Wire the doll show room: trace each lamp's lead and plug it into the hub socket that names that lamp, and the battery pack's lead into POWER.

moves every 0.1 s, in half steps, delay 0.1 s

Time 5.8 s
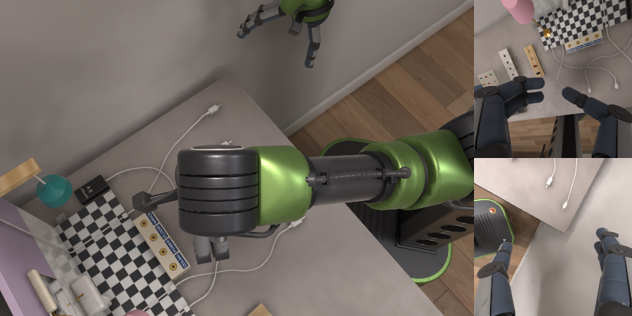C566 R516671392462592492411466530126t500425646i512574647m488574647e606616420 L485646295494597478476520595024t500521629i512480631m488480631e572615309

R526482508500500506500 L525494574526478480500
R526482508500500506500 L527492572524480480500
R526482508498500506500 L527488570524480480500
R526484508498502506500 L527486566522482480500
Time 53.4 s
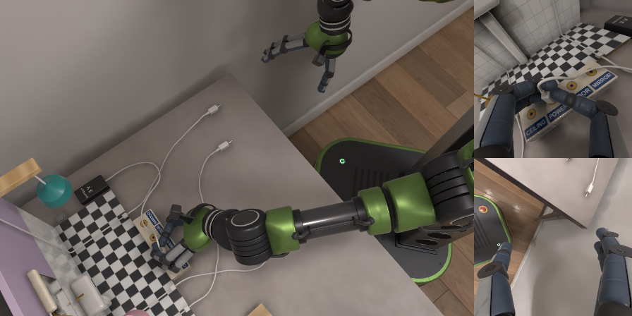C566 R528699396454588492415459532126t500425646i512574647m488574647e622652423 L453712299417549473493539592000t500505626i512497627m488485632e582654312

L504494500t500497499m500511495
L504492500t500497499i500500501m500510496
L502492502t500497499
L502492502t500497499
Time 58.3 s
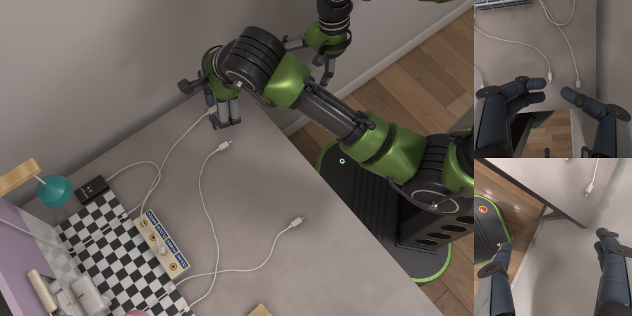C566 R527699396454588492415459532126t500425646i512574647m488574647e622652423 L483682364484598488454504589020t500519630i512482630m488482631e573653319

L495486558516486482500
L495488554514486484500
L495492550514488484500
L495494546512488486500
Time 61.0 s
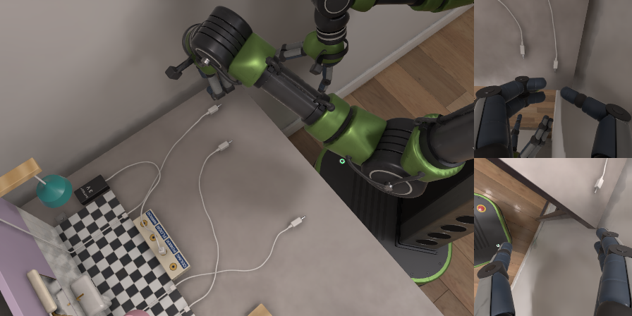C566 R528708396454588492415459532126t500425646i512574647m488574647e623660423 L481689381502600501442500582020t500519630i512482630m488482631e562657325

R502556498e500558500 L502556500e498558500
R502558498e500558500 L502558500e498558500
R502556500e498558500 L502556500e498558500
R500556500e498558500 L502554500e498558500
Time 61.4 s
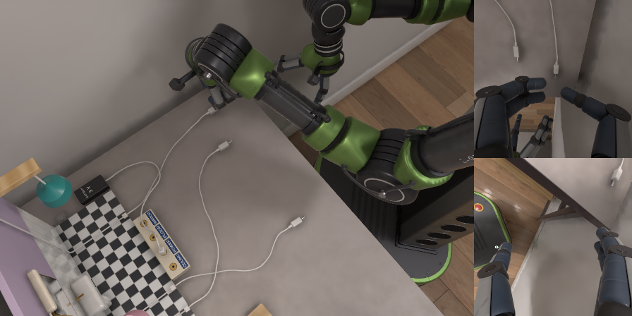C566 R528718396454588492415459532126t500425646i512574647m488574647e623669424 L481699381502600501442500582020t500519630i512482630m488482631e563667325

R500554500e498558500 L502554498e498558500
R500554500e498558500 L502554498e498558500
R502550500e500558500 L502550498e496556502
R502538500e498552500 L502538500e494550502
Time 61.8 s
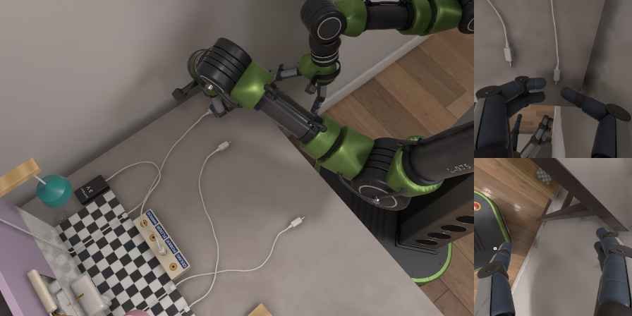C566 R527727396454588492415459532126t500425646i512574647m488574647e623678423 L481708381502600501442500582020t500519630i512482630m488482631e563676325

R502522498
hold
hold
hold
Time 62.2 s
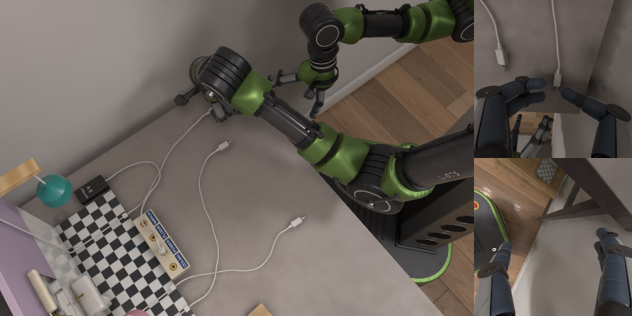C566 R527732396454588492415459532126t500425646i512574647m488574647e622685423 L481712381502600501442500582020t500519630i512482630m488482631e562682326

hold
L500504500500500498500
L498508502
L496512502
L496514504500500498500
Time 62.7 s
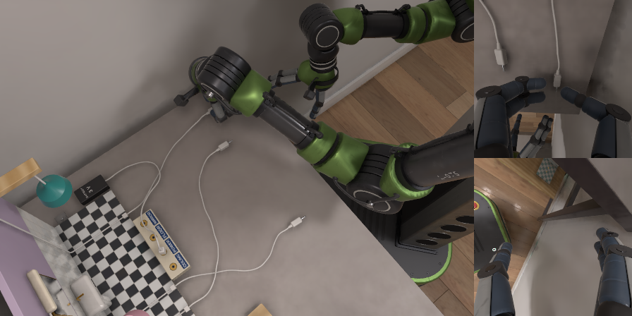C566 R527732396454588492415459532126t500425646i512574647m488574647e622685423 L481713381503600501442501582020t500519630i512482630m488482631e562682326

L496518504
L496520506500500498500
L498522504498500498500
L498522504498500496500
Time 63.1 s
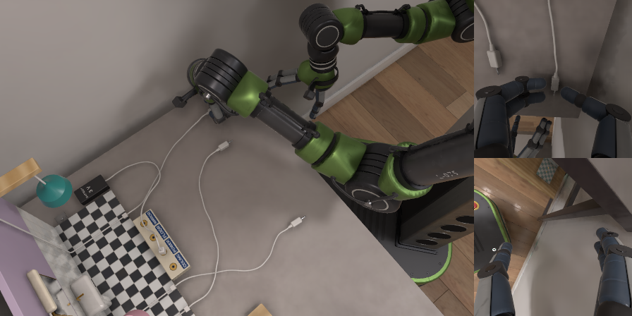C566 R527732396454588492415459532126t500425646i512574647m488574647e622685423 L480716382504600501442501582020t500519630i512482630m488482631e561681326

L498522502
L498522502
L500520500500500498500
L502518500
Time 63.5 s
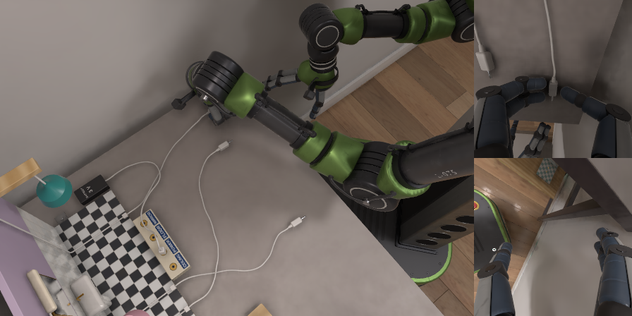C566 R527732396454588492415459532126t500425646i512574647m488574647e622685423 L480720383506600500442503582020t500519630i512482630m488482631e560681327

L502512500
hold
Lt500500501
hold
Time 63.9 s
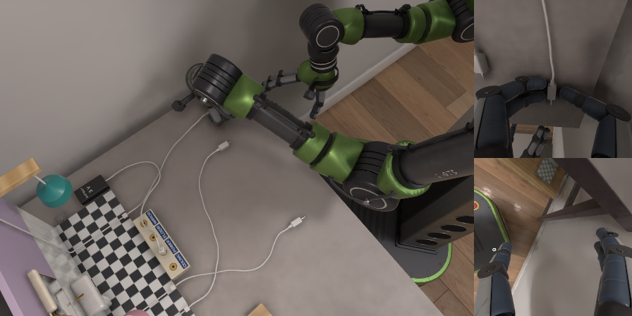C566 R528732396454588492415459532126t500425646i512574647m488574647e622685423 L480721383506600501442503582018t500518629i512482630m488482631e560681327

hold
Lt500496501i500505500m500505500
L504504496
Lt500496501i500505500m500505500
Lt500496501i500505500m500505500
Lt500501501i500502500m500505500
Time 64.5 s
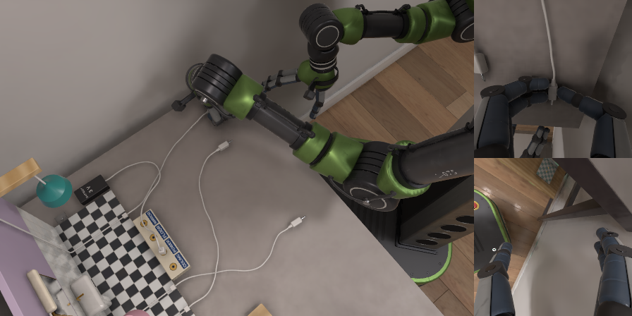C566 R527732396454588492415459532126t500425646i512574647m488574647e622685423 L480721383506600501442503582010t500514629i512487630m488487631e560681327

Lt500499500i500501499m500501499
Lt500498498i500502498m500502497
Lm500501498
Lt500497499m500503499
